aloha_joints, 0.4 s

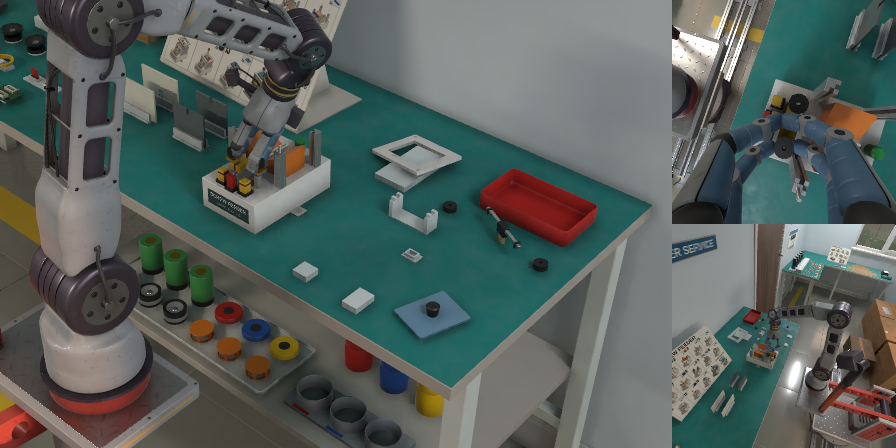R joints 10 3 117 20 72 -37, 689 19 120, -12 36 -93, 95 33 0, 0, tips 18 -7 143, 18 4 142, -18 17 147, -18 -17 146. Torso joints 156. Base. Camera -389 -1053 1100, 62 51 -59, 64 -76 2
[0.173, 0.058, 2.038, 0.355, 1.260, -0.653, 0.00, 0.018, -0.007, 0.143, 0.018, 0.004, 0.142, -0.018, 0.017, 0.147, -0.018, -0.017, 0.146, 0.156, 0.000, 0.000, 0.000]

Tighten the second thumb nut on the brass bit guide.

[0.194, 0.009, 2.091, 0.410, 1.170, -0.432, 0.00, 0.018, 0.003, 0.138, 0.018, -0.010, 0.134, -0.018, -0.011, 0.132, -0.018, 0.011, 0.132, 0.156, 0.000, 0.000, 0.000]
